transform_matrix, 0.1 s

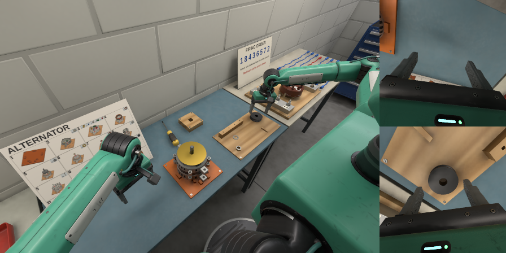R 508 -397 55, 0 1 -100, 55 84 1, 80. L 425 350 145, 0 1 -100, -24 97 1, 96. Base. Camera 112 369 700, 57 -41 -71, -58 -82 1
right matrix: -0.837 0.546 0.005 0.508 0.546 0.837 0.008 -0.397 0.001 0.009 -1.000 0.055; gripper: 0.080
left matrix: -0.972 -0.236 -0.002 0.425 -0.236 0.972 0.008 0.350 0.000 0.009 -1.000 0.145; gripper: 0.096
base: 0.000 0.000 0.000

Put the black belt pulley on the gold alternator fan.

right matrix: -0.842 0.539 0.002 0.509 0.539 0.842 0.008 -0.396 0.003 0.008 -1.000 0.030
left matrix: -0.972 -0.236 -0.002 0.425 -0.236 0.972 0.008 0.350 0.000 0.008 -1.000 0.145
